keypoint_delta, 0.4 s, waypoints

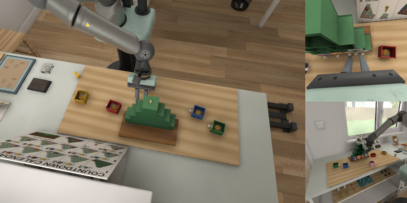R -38 724 373, -8 88 -47, -99 0 17, 22. Base. Camera 819, 2 89 46, 100 -2 0

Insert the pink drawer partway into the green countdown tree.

R503490511498500498498500498 B500501500
